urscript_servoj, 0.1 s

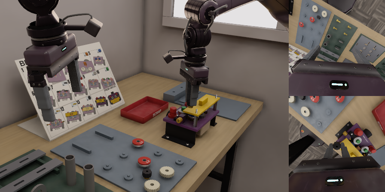R joints 102 41 -113 107 -74 4 -75, 452 -174 170, -1 -1 -100, 77 -64 0, 25. L joints 131 43 -136 90 -71 36 152, 523 286 304, -4 -14 -99, -36 93 -11, 110. Torso joints 850. Base. Camera 85 652 541, 51 -77 -38, -82 -57 3
servoj([1.7822, 0.7100, -1.9659, 1.8726, -1.2882, 0.0752, -1.3091]) # right
rq_move(196) # right
servoj([2.2911, 0.7557, -2.3679, 1.5693, -1.2448, 0.6302, 2.6489]) # left
rq_move(0) # left
set_torso([0.850])
set_base([0.000, 0.000, 0.0000])

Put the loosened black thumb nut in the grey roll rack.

servoj([1.7189, 0.5189, -1.9235, 1.7857, -1.2702, 0.0663, -0.7752]) # right
rq_move(209) # right
servoj([2.2887, 0.7573, -2.3684, 1.5703, -1.2420, 0.6283, 2.6494]) # left
set_torso([0.851])
set_base([0.000, 0.000, 0.0002])
